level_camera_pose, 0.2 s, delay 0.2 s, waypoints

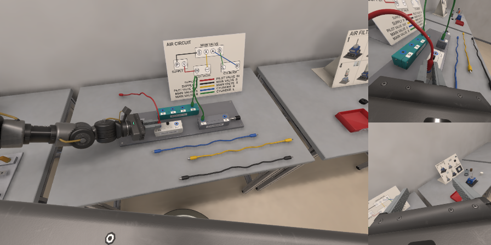R 562 152 255, 36 21 91, 92 6 -38, 110. L -121 579 410, 85 34 41, 43 1 -90, 13. Base. Head 5 54. Camera 656, 0 81 58, 100 0 0
R640538314536521591592506462110 L470645353585534541543501410013 B500500500 E500500

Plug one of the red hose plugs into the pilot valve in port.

R640538315536521591592505462110 L470647353583538540543500410000
